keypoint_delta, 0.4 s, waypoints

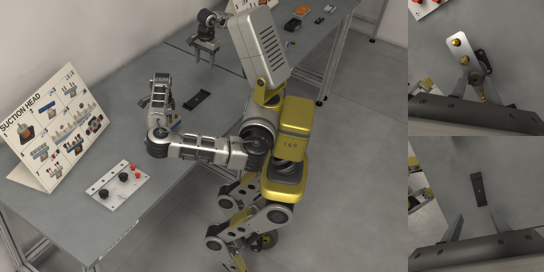R 54 1065 1563, 0 100 0, -81 0 59, 60. L -103 1174 1289, 0 100 0, -27 0 96, 36. Base. Camera 2118, 3 69 72, 100 -5 0

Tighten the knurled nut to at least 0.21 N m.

R500500499497500505503499498 L500501500464499471534499531 B500500500
